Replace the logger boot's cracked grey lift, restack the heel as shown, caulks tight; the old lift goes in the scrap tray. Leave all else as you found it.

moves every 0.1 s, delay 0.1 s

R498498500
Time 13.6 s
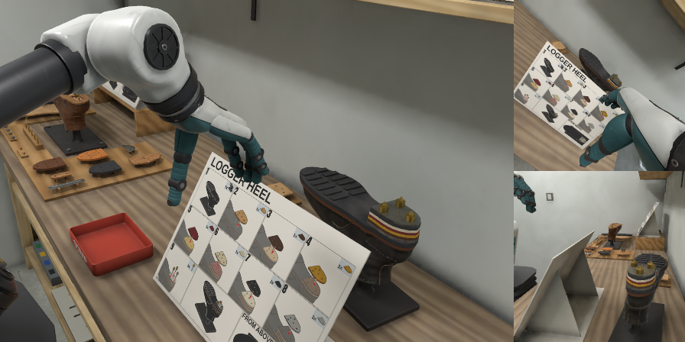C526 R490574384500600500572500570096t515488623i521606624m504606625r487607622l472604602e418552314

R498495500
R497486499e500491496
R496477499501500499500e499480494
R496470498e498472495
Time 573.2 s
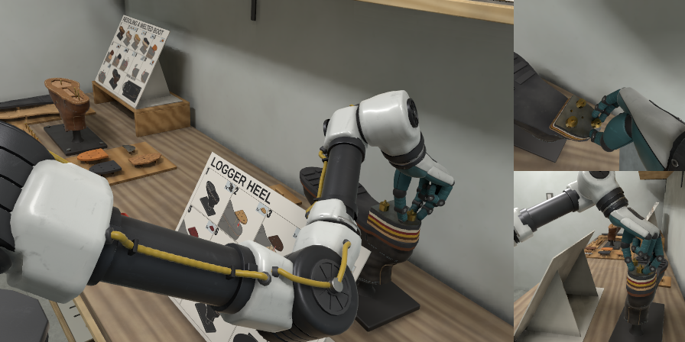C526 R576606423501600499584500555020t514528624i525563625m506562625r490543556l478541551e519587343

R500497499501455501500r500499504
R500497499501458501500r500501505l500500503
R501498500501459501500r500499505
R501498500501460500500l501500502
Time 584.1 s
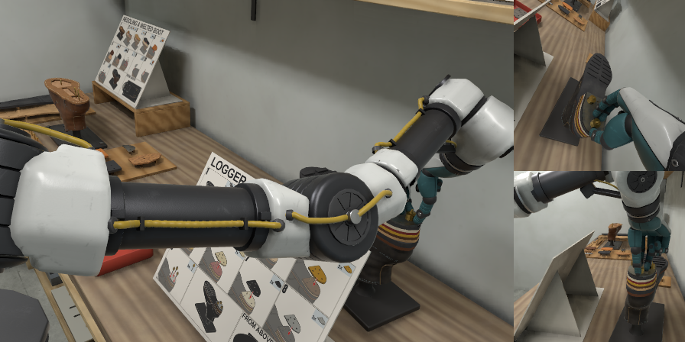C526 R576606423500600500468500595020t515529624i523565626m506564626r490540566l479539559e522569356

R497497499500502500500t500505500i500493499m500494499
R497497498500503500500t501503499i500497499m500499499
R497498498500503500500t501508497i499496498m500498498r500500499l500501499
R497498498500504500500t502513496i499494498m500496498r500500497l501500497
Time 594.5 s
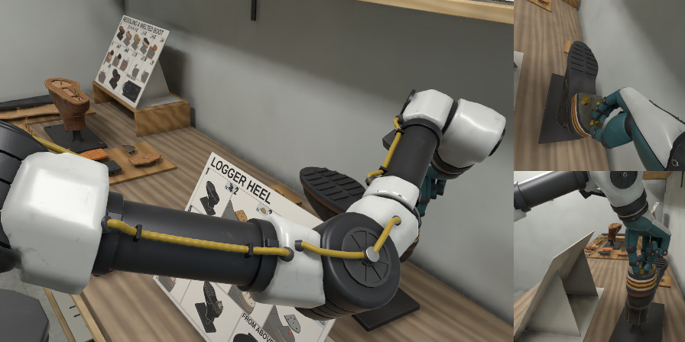C526 R576606423500600499500501600011t515533624i524560625m507559625r490540563l479539557e526575340

R498498499501542500500m499493497r500500497l500500498
R498498500500544500500r500500497l500500498
R498498500500547500500l500500498
R499498500500551500500m500494497r500501497l500501498
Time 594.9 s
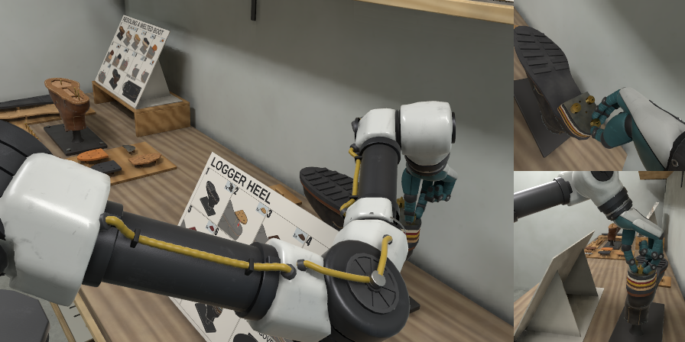C526 R576606423500600500560500580010t515534624i524559625m506558625r490540560l479540554e525580334

R499498500500553500500
R498498499500553500500
R498498499499554500500t501511497m500496498r499501499l500501499
R498498499499552500500
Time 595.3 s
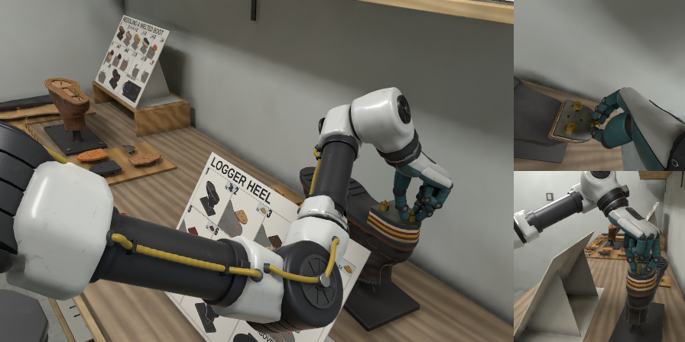C526 R576606423500600501598500519010t515533624i524559625m506557625r490541557l479541552e513590354

R498497499499546500500
R498497499499538500500
R498497499499524500500
Rt502509498i499497499m500496499r500501499l500500499
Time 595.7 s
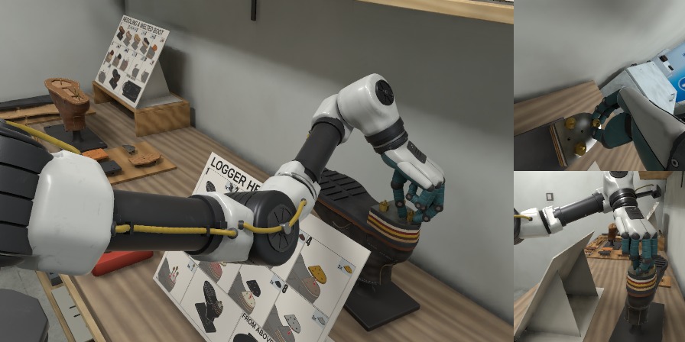C526 R576606423500600501590500456010t514533624i524559625m506558625r490542556l478542551e503582375

Rt502507498i499498499m500497499
R498497499500500500500
hold
Rt501507498
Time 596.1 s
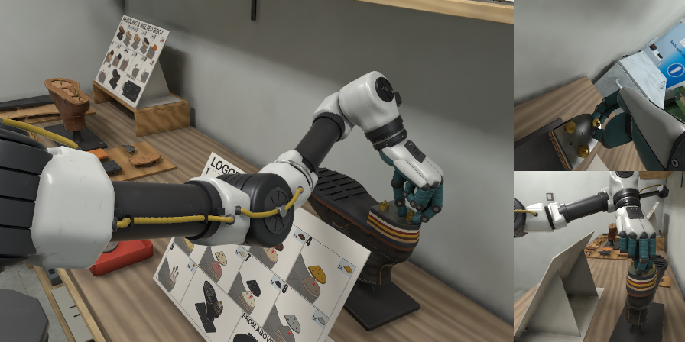C526 R576606423500600500586500448011t515533624i523559625m506558625r490543556l478542551e502580378

hold
hold
R499497499
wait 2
R499497499500486500500t501504499i500498499m500498499
R499498499500471500500t500501500i500499500m500499500
R499498499500457500500t500498500i500502500m500502500
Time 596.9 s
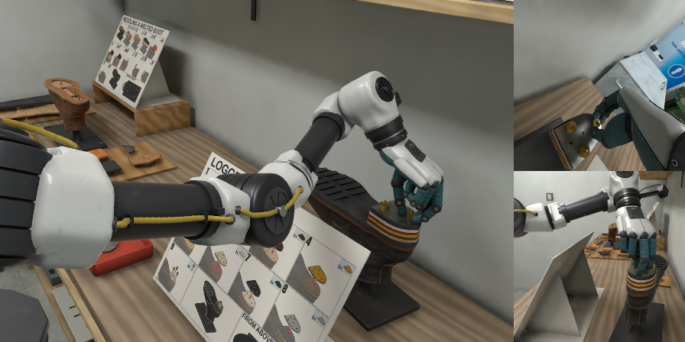C526 R576606423500600500588500453011t514533624i523560625m506558625r490543556l478542551e503581376

R499497499501449500500t500496500i500504500m500504500
R499498499500445500500
R499498499500445500500i500501500
R498498499500445500500t501500500i500501500m500503500r500499502l500499502
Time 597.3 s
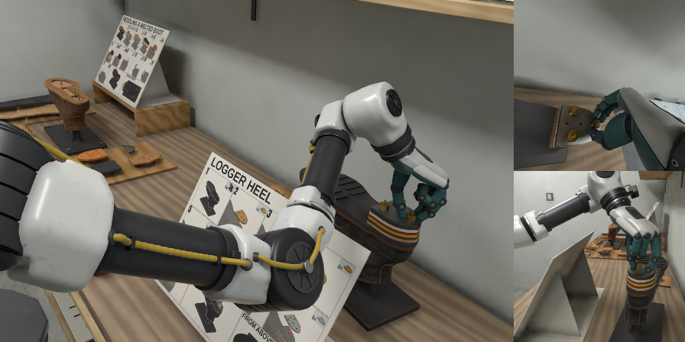C526 R576606423500600500598500518018t514529624i523563625m506562625r490543556l478542551e512590356

R497497499501445501500r500499503l500499503
R497497499501449501500r500498507l501498506
R498497500501454501500i500501501r500500505l501499503
R499498500501457501500r500499503
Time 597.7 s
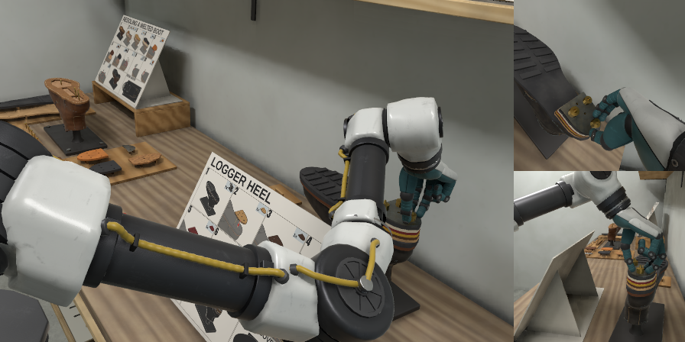C526 R576606423500600499560501580020t515529624i523564625m506564625r490541559l478540554e524580336

R500498500501459501500r500500502l500500502
R500498499500460500500r500500502
R498498499500463500500r500500502
R498498500501468500500r500500502l501500502
